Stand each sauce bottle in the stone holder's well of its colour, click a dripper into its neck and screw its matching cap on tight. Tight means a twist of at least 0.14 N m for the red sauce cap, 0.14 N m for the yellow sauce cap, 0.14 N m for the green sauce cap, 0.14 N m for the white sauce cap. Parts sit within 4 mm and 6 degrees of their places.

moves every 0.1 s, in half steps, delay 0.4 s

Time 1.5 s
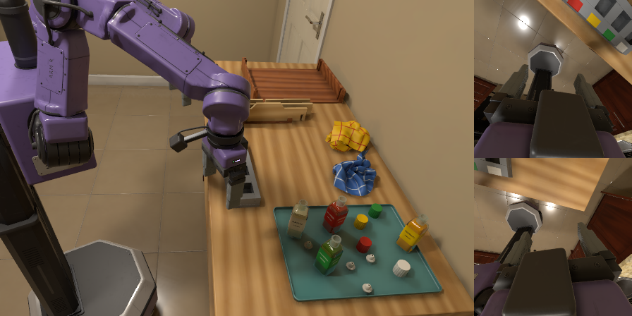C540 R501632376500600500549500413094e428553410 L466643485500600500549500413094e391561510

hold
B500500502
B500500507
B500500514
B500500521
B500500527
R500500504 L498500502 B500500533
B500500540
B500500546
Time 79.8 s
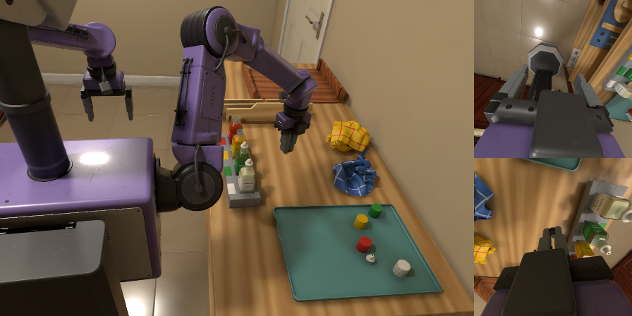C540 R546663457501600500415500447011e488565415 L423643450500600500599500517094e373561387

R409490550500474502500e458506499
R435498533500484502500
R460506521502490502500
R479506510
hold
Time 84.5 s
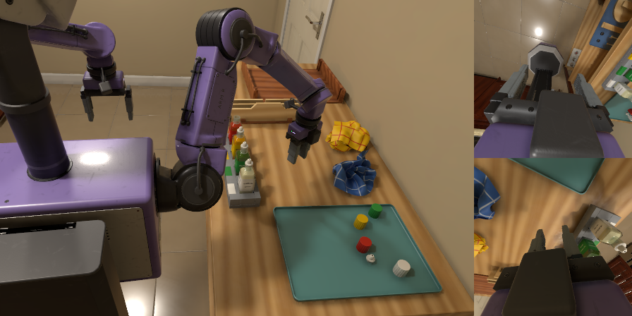C540 R563668441499600500419500442036e504564411 L423643450500600500599500517094e373561387

R593530373498526498500
R590532369498526498500e578540479
R584536370500524498500e578548479
R578542373500522498500e575558486
R566550388500516498500e570558482
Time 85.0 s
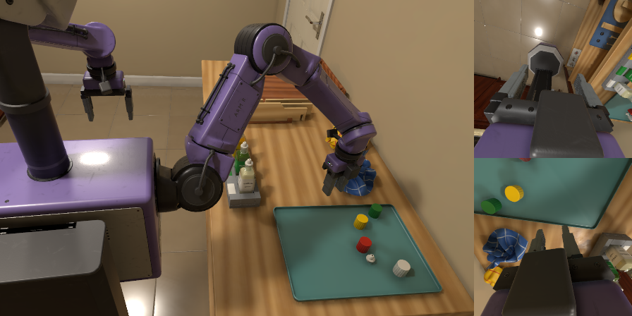C540 R587675414499600501408499461036e523569406 L423643450500600500599500517094e373561387

R552554408498512498500e559558487
R534548440500508498500e542550495
R519538468500506498500
R507522489
hold
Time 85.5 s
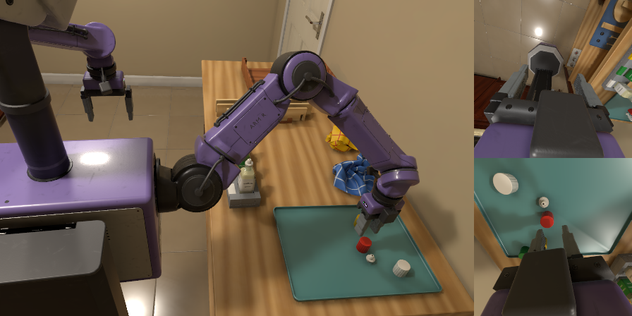C540 R604684387499600500403499477036e539581402 L423643450500600500599500517094e373561387

hold
R500500500500500498500
hold
hold
R500506500
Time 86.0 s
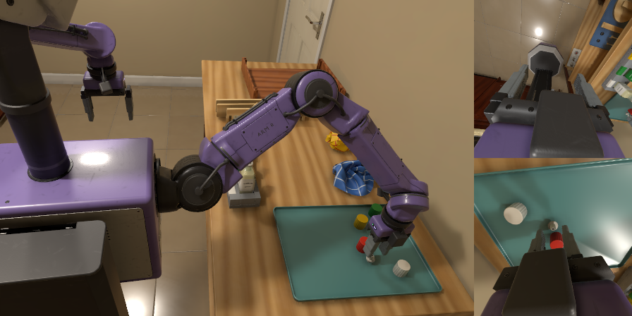C540 R607691381499600500402499480036e543586402 L423643450500600500599500517094e373561387

R500516500
R500528500
R500534500
R498530500
R500520500
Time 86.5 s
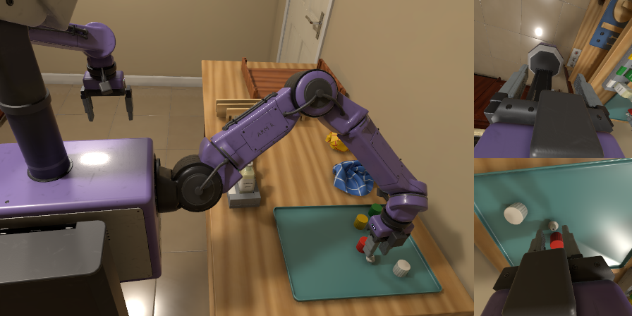C540 R607691381500600500402500480036e543586402 L423643450500600500599500517094e373561387

R500510500
hold
hold
R498500500500500500464
hold
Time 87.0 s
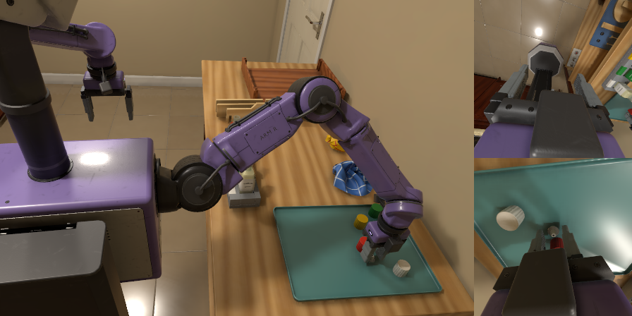C540 R607697381500600500402500480036e545589401 L423643450500600500599500517094e373561387

hold
hold
hold
hold
R500486500
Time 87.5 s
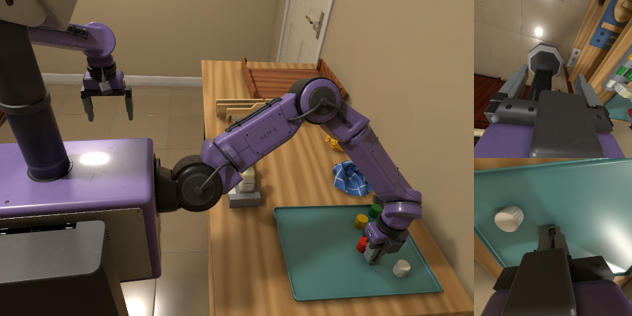C540 R607698381500600500402500480011e545590401 L423643450500600500599500517094e373561387

R498468502
R491440511500498500500
R481416524500496500500
R463402550500488500500
R446400574498478502500
R428416598498468502500
R418436612500462502500
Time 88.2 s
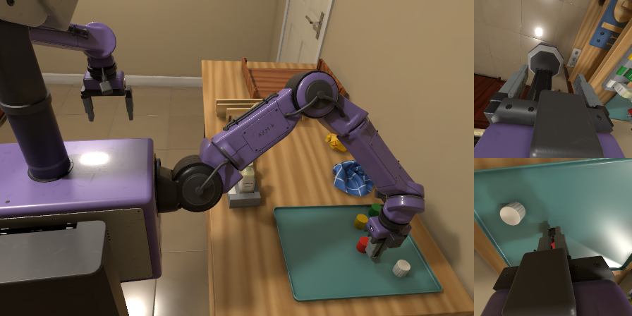C540 R606689383501600500402501479011e541584403 L423643450500600500599500517094e373561387

R411458619500458502500
R409470621500454502500e407468534
R407478621500450502500e409476530
R405480623500446502500
R403480621500444502500
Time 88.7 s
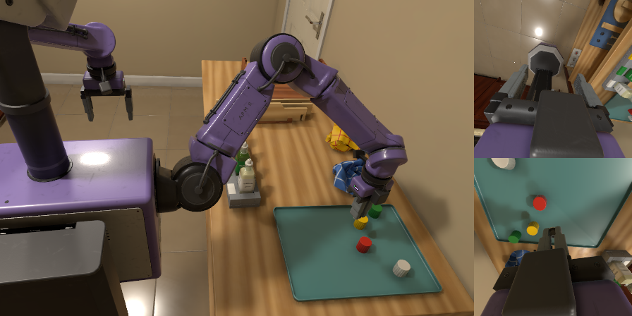C540 R593672401501600500408501460011e525573409 L422643450500600500599500517094e373561387

R403480621500444502500
R403480619500444502500
R403480619500442502500
R403480619500442502500
R401480620502442502500e443502508
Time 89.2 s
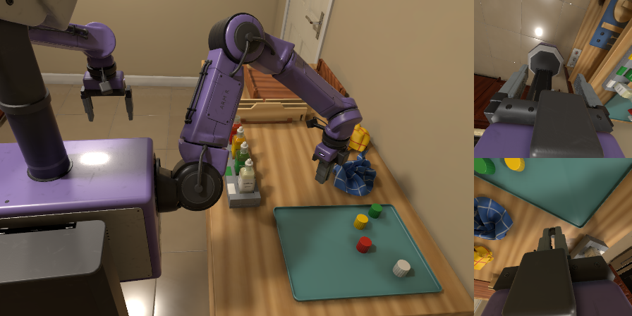C540 R572667428501600499431500428011e504567415 L423643450500600500599500517094e373561387

R399480620502444502500e447506510
R399480620500446500500
R396480618500450500500
R398480618500452502500
R396484616502456502500
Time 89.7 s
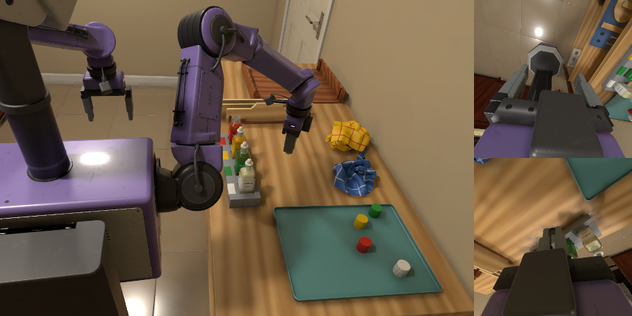C540 R548662457500600500472500404011e487566416 L423643450500600500599500517094e373561387

R400486612502460502500
R407492601502468502500
R421498585500476502500
R444506561500484502500
R466510538502490502500
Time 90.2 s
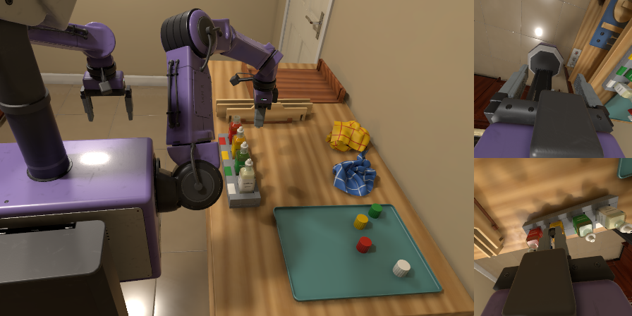C540 R525658482501600499507499400011e480570420 L423643450500600500599500517094e373561387

R484510518
R493504507502498500500
hold
hold
hold
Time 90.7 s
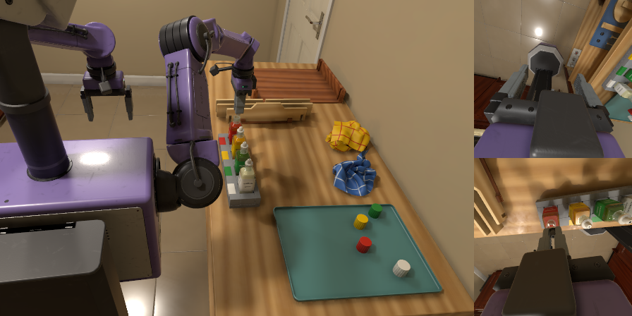C540 R514659495500600500520500402011e478574424 L422643450500600500599500517094e373561387

R500508502e494508505
R500514502
R500518500
R500516500
R500516500
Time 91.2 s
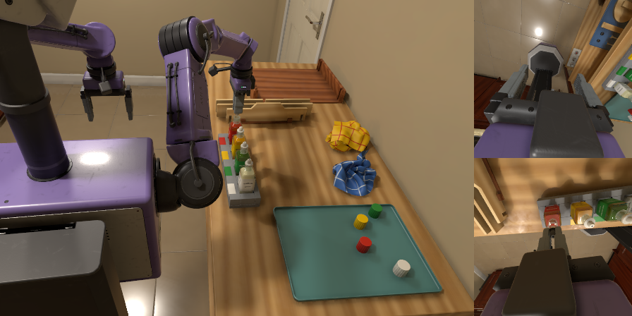C540 R513660495500600500520500402011e478575425 L422643450500600500599500517094e373561387

R500516500
R500516500
R500516500
R500514500
hold
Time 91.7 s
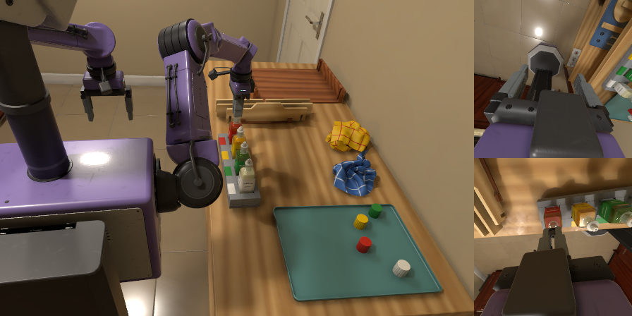C540 R513663495500600500520500402011e477576426 L423643450500600500599500517094e373561387

R500504500
R500496500
hold
R500494500
hold
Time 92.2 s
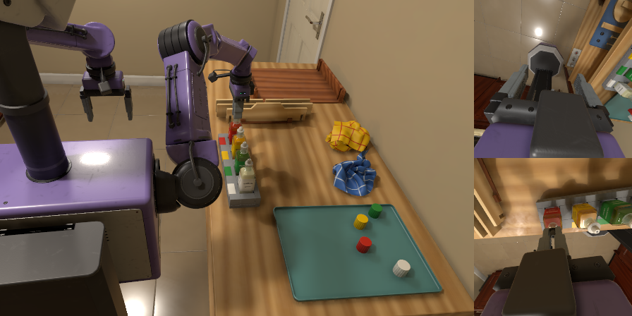C540 R513665495501600500520500402011e477577427 L422642449500600500599500517094e373561387

hold
hold
hold
R500498500500500500525
hold
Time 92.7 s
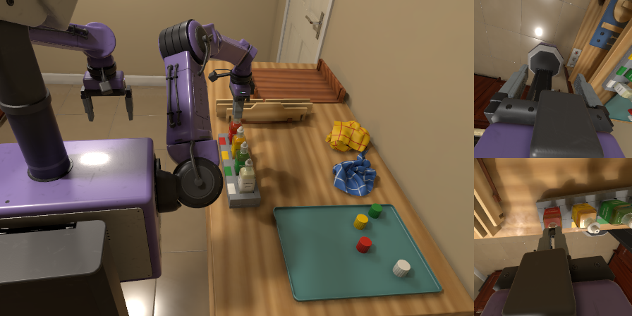C540 R513664495500600500520500402011e477577426 L423643450500600500599500517094e373561387

hold
hold
hold
R500490500
R500474500
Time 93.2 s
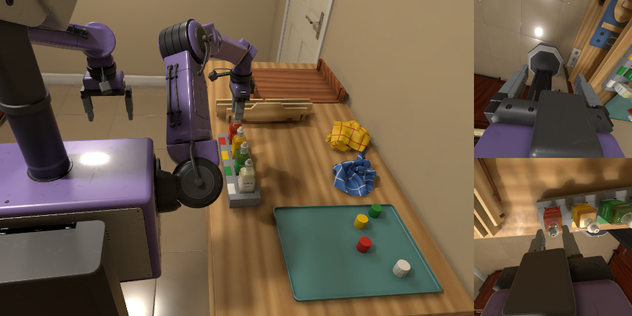C540 R513664495500600500520500402036e477576426 L423643450500600500599500517094e373561387

R515456486500498500500
R536446466500496500516
R568462438500494500500
R593492415500490500500e531466470
R610520401500486500500e540474477
R616534399500484500500
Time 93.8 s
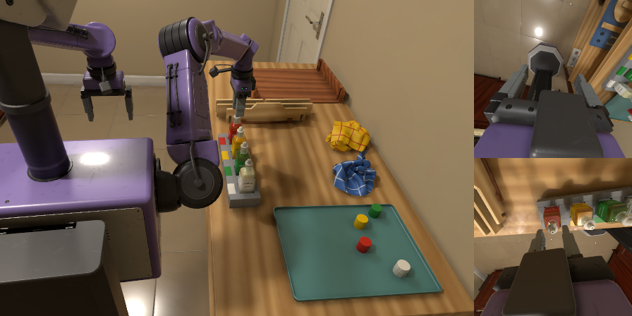C540 R515658493500600500521500402038e478573423 L422643450500600500599500517094e373561387

R616540399498482500500
R613540397498480500500
R613540397500478500500
R613540397500478498500
R613540397500478498500
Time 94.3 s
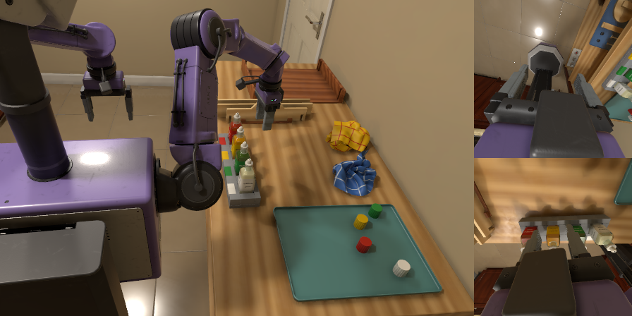C540 R536659475500600501530501404052e485568418 L423643450500600500599500517094e373561387

R613540397498478498500
R615540397500478498500
R616540399500478498500e589522472
R616540399500478498500e589528470
R615540397498480498500e589534468
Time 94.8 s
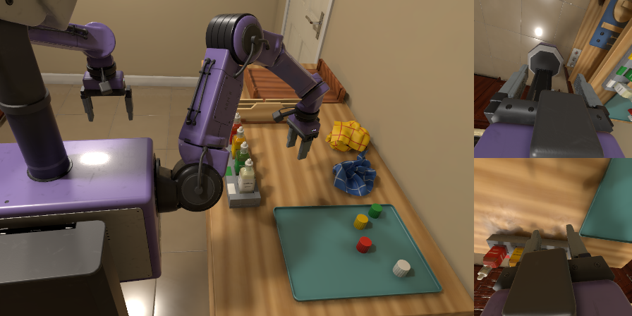C540 R562668452500600500545501411052e503566414 L423643450500600500599500517094e373561387

R616540399500482498500e584544477
R616540399500484498500e579552483
R604538408500486498500e567556491
R590538422500490498500e561554487
R563534447500494498500
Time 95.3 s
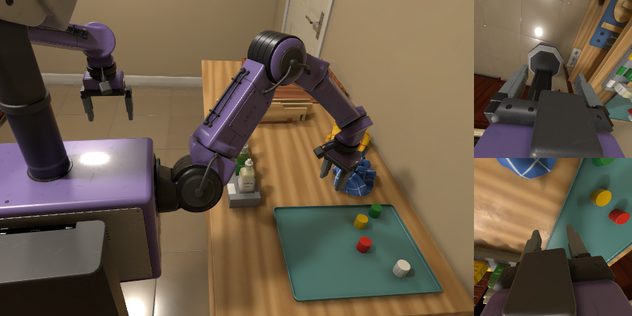C540 R590679428499600500560501420052e528572405 L423643450500600500599500517094e373561387

R537530470500496498500
R517520488
hold
hold
hold
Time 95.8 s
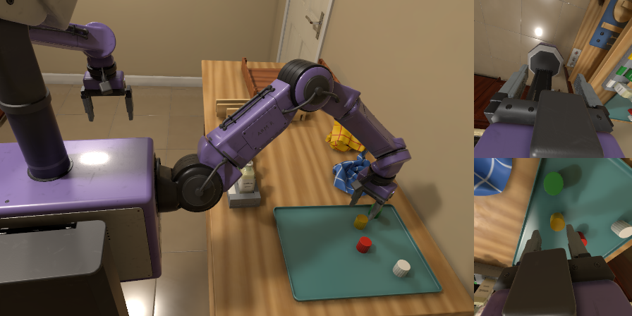C540 R607687413499600500566501425052e539582403 L423643450500600500599500517094e373561387

R500508500
R500520500500500498500
R500536500
R500544500
R500540500
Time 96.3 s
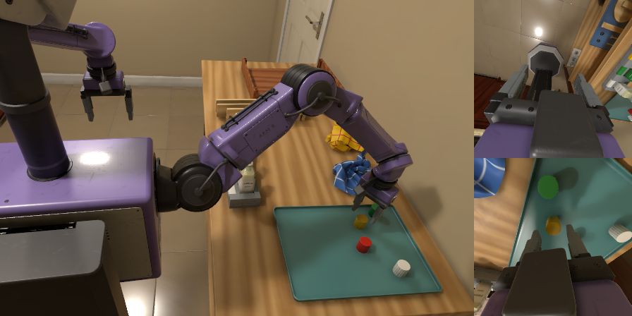C540 R608689412500600500567500426052e541584403 L423643450500600500599500517094e373561388

R500528500
R500514500
hold
hold
R500500500500500500460
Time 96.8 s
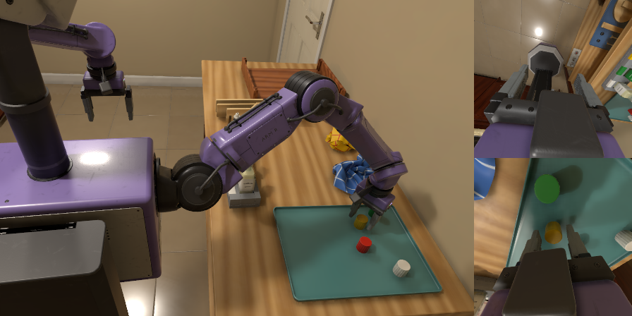C540 R609697412500600500567500426052e544589403 L423643450500600500599500517094e373561387

R500500500500500500460
R500500500500500500465
hold
hold
hold
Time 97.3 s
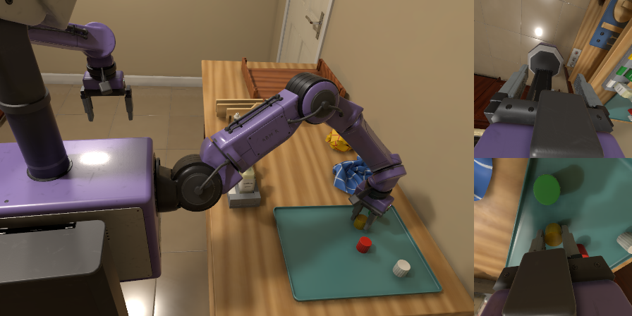C540 R609698412500600500567500426032e544589403 L423643450500600500599500517094e373561387

R496486500
R492470505500498500500
R476444517500488500500
R455426531500472500500
R427416550500446500500e429428514
R403420565500422502500e415426515
R388430577500400502500e411430510
R384438579500388502500e412438508
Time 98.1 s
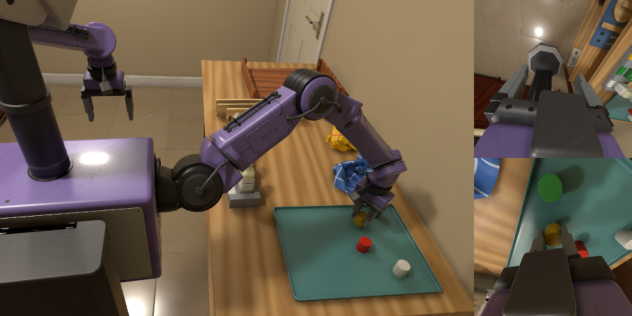C540 R606691414501600500570500428032e539583403 L423643450500600500599500517094e373561388

R386448577500382502500e414448507
R390454575500380502500e422456503
R393458572500378502500e427464498
R397458572500378500500e435470493
R399458572500378500500e433476495
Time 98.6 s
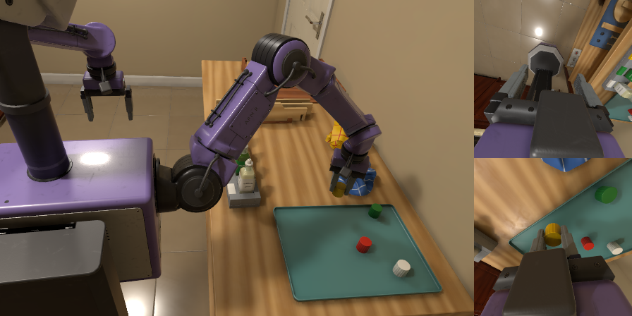C540 R587676427501600500598499478032e524570405 L422643450500600500599500517094e373561387

R397458572500378500500e443478490
R397458570498378502500e443482492
R395458572498378502500e454482487
R394458574500380502500e466486482
R388458579500380502500e479486478
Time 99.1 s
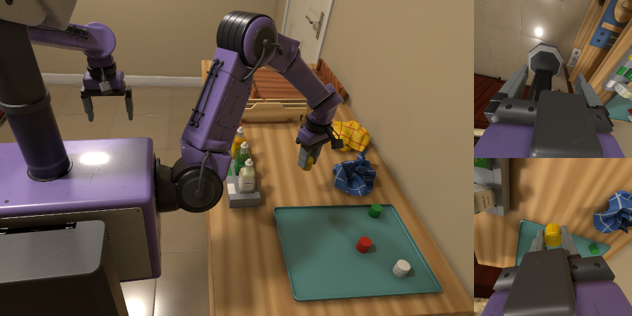C540 R563667443501600501576499565032e507561405 L423643450500600500599500517094e373561387

R384458581500384502500e486490483
R382464581500392500500
R392480576502412502500
R407498565502434502500
R436514543500456502500
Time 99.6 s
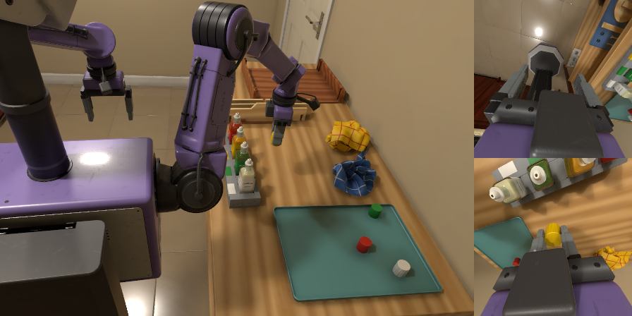C540 R540657459500600500492500600032e497558402 L423643450500600500599500517094e373561387

R464522524500474502500
R487520509500488502500
hold
R500502500
hold
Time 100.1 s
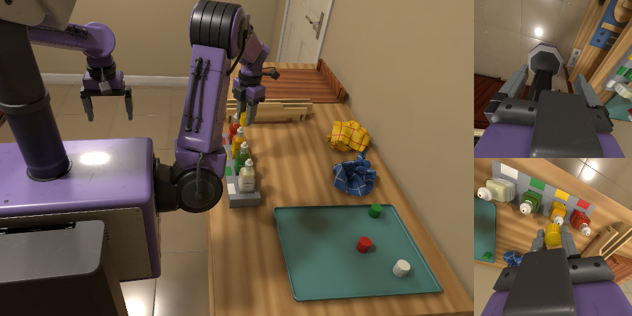C540 R517654474501600499434501575032e495558404 L422643450500600500599500517094e373561387

hold
R500508500
R502518500
R502526500
R500528500
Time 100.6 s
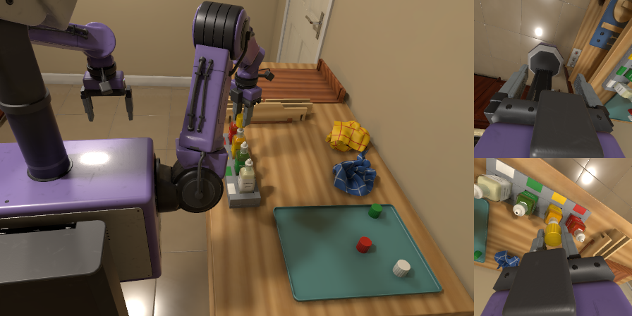C540 R516656475500600500430500571032e496559405 L423643450500600500599500517094e373561387

R500526500
R500524500
R500520500
R500516500502504500500e491504509
R500508500502532500500
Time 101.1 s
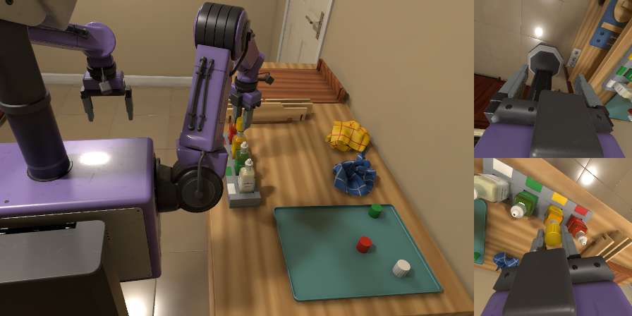C540 R516661475500600499430500571032e497561408 L423643450500600500599500517094e373561387

R500504500500568500500
R498502500500604500500
R498502500500628500500
R500502500500640500500e434514521
R500502500500644500500
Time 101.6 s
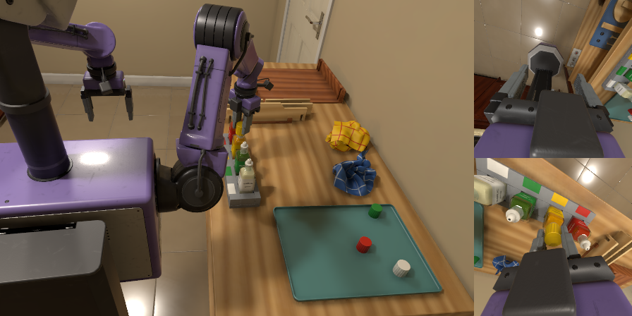C540 R516664475500600500438500578032e494561410 L423643450500600500599500517094e373561387

R500502500500644500500
R500502500500644500500e444522520
R500502500500644500500
R500502502498644500500
R500502500498644500500e456526519
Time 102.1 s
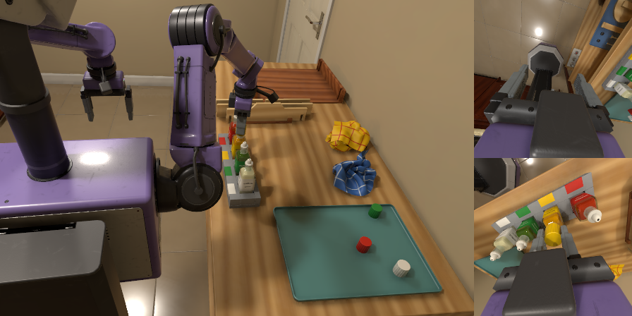C540 R516664475499600500522500598032e483563413 L423643450500600500599500517094e373561387

R500502500498644500500
R500502500500644498500e475516509
R500502500500644498500e494504503
R500502498500644500500
R502502498500644500500e500502502
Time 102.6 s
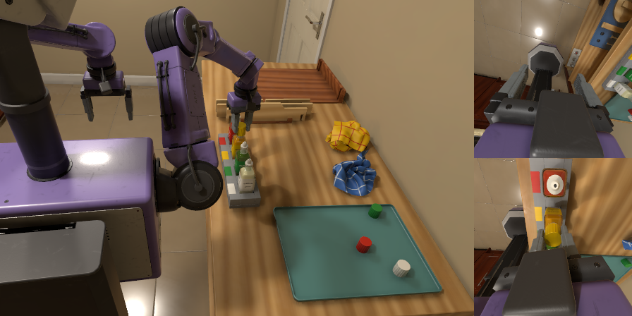C540 R516665475499600500597501523032e473568417 L423643450500600500599500517094e373561387

R500502498500644500500e504500500
R500502498498644500500
R500502498498644500500e500502502
R500502500498644502500e504500502
R498502500498644500500e502500502
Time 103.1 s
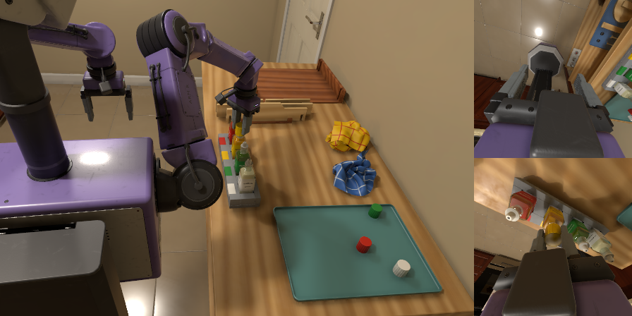C540 R516665475500600501564501423032e469570418 L423643450500600500599500517094e373561388

R498502498500642500500e504500502
R498502498500628500500
R500502500500606502500e500502502
R500502500500566502500
R500502500500532502500
